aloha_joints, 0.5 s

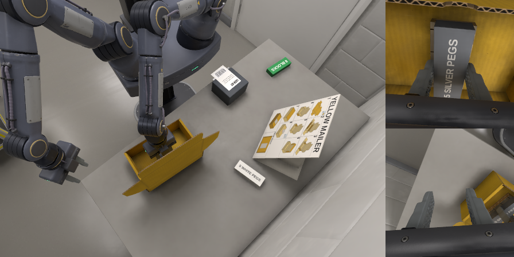R joints 28 17 -21 98 3 50 -90, 357 -506 206, 14 9 -99, -64 77 -2, 44. L joints -70 87 -33 67 23 44 45, 408 -239 44, 17 1 -98, -2 100 0, 41. Torso joints 582. Base. Camera 699 -299 964, -32 21 -92, 55 83 0
[-1.227, 1.515, -0.583, 1.177, 0.394, 0.764, 0.777, 0.38, 0.489, 0.290, -0.375, 1.712, 0.045, 0.867, -1.578, 0.40, 0.582, 0.000, 0.000, 0.000]

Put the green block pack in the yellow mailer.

[-1.224, 1.520, -0.582, 1.171, 0.393, 0.765, 0.777, 0.49, 0.489, 0.291, -0.375, 1.712, 0.045, 0.868, -1.578, 0.40, 0.582, 0.000, 0.000, 0.000]
